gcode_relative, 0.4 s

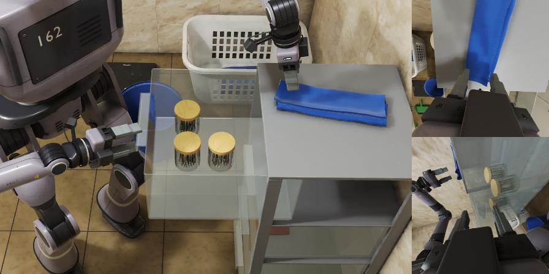R 282 44 187, 24 95 -21, -5 -20 -98, 56. L 484 403 297, 20 16 -97, 62 -79 -1, 50. Camera 1005 -475 1258, -43 47 -77, 71 70 3

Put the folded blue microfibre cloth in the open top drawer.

T1 G91 G1 X10.5 Y-32.1 Z0.1
